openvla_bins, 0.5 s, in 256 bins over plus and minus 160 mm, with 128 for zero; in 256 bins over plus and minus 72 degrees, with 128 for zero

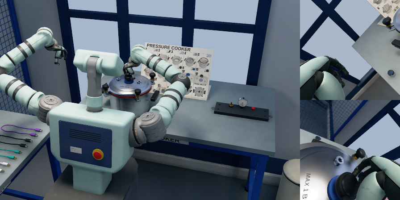R -115 -119 1891, 3 86 51, -53 -42 73, 25, tips 10 14 90, 14 66 91, 5 37 58. L -467 -200 1843, 1 86 51, -29 49 -82, 37, tips 13 -5 95, 13 -73 96, 6 -36 62. Base. Camera 1924, -1 -85 -52

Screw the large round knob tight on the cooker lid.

129 130 127 129 218 183 30 129 128 128 128 128 128 128 128 126 128 128 128 128 128 128 118 128 128 128 128 128 128 128 128 128 128 128 128
